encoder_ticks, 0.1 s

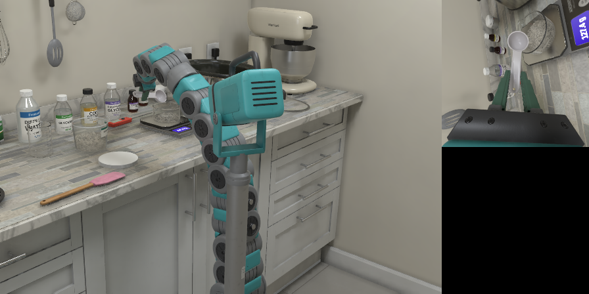R joints 4 3 -1 12 -23 26 -71, 595 -143 1039, 64 -45 -62, -59 23 -77, 22. Torso joints 215. Camera -828 1163 1528, 60 -73 -33, -77 -64 2
2089,2077,2031,2184,1788,2349,1244,22,215

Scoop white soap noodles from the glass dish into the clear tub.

2113,2091,2036,2163,1803,2357,1367,0,215
